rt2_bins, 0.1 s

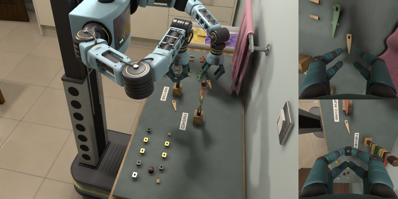R 377 -88 238, 0 0 -100, 100 7 0, 10, tips 19 -13 131, 19 13 130, -19 5 128, -19 -6 128. L 512 181 88, -1 0 -100, 95 31 0, 27, tips 19 22 131, 19 -21 131, -19 -21 131, -19 21 131. Base. Camera 527 -1064 976, -20 73 -66, 96 27 2

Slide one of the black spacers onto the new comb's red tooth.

0 127 141 131 128 128 128 255 128 128 128 128 128 128 128 128 128 128 128 128 128 128 122 128 128 128 194 128 128 128 128 128 128 128 128 128 128 128 128 128 128 128
